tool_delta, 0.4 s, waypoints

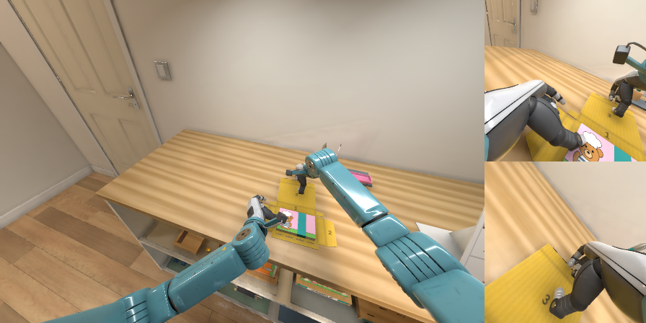R 231 500 473, -1 100 -6, 14 6 99, 32, tips 15 15 108, 15 81 109, 6 44 74. L 103 481 354, 69 56 45, 55 -1 -83, 49, tips 17 -3 124, 15 -91 125, 6 -44 74. Base. Head 12 38. Camera 506, 0 62 79, 100 0 0

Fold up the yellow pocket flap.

R502488456500500500499t500500500i500499500m500500500 L495499503500498502500t486501499i500500500m500500499 B500500500 E499500
